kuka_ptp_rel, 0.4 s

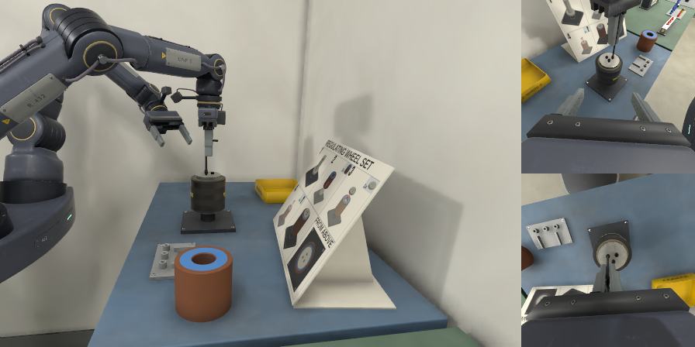R joints -24 58 22 51 -34 88 50, 546 66 217, 0 0 -100, 10 100 0, 4. L joints -10 8 -34 115 51 53 65, 446 221 224, 45 -65 -61, -82 -57 0, 88. Torso joints 511. Base. Camera 520 -819 363, 19 96 -23, 98 -19 4

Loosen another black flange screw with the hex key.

R: PTP_REL {A1 2.75, A2 1.75, A3 8.74, A4 -0.19, A5 -6.89, A6 2.16, A7 -47.29}
R: GRIP(0.5)
L: PTP_REL {A1 0.03, A2 0.04, A3 0.00, A4 0.04, A5 0.07, A6 -0.02, A7 -0.10}
